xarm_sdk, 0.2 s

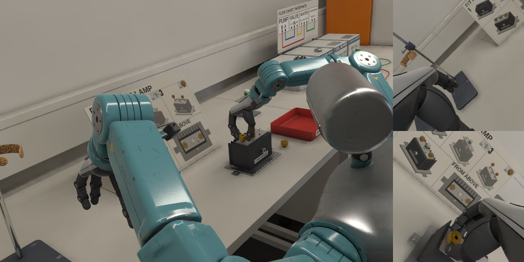R 567 -188 112, -1 0 -100, 100 -4 -1, 22, tips 15 29 124, 24 66 125, 6 66 125. L 429 398 232, 0 0 -100, -100 0 0, 96, tips 15 12 123, 21 -106 124, 4 -106 125. Base. Camera -86 704 603, 64 -67 -39, -75 -65 -10
right.set_servo_cartesian([567.3, -188.4, 111.6, -179.6, -0.1, 87.7])
right.set_gripper_position(196)
right.move_thumb(14.9, 28.5, 124.1)
right.move_index(23.7, 65.7, 125.1)
right.move_middle(6.2, 65.5, 124.7)
left.set_servo_cartesian([428.9, 397.9, 232.4, -180.0, 0.1, -90.0])
left.set_gripper_position(850)
left.move_thumb(15.1, 12.0, 123.1)
left.move_index(21.2, -105.7, 124.2)
left.move_middle(4.1, -106.2, 125.3)
base.move(0.0, 0.0, 0.0)

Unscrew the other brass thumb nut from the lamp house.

right.set_servo_cartesian([567.4, -188.5, 111.6, -180.1, 0.1, 59.7])
right.set_gripper_position(172)
right.move_thumb(14.9, 30.5, 124.1)
right.move_index(23.7, 63.7, 125.1)
right.move_middle(6.2, 63.5, 124.7)
left.set_servo_cartesian([428.9, 397.8, 232.0, -180.0, 0.0, -90.0])
base.move(-0.1, 0.1, 0.0)
